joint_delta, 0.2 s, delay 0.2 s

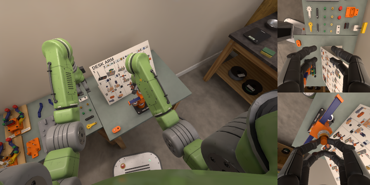R joints -19 -24 73 64 120 131 89, 489 -110 238, 21 -14 -97, 53 85 -1, 12, tips 18 -13 146, 18 15 146, -18 5 143, -18 -5 143. L joints 1 -7 70 55 110 160 -53, 513 202 274, 1 0 -100, 95 32 0, 37, tips 19 27 146, 18 -26 146, -18 -26 146, -18 26 146. Torso joints 844. Base. Camera 95 -13 873, 48 -9 -87, -19 -98 0

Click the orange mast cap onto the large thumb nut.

R500508471502515476520488t500528485i500462477m500473482r500527482 L500506497496501499501501t500500500i500500500m500500500r500500500 T499 B500500500
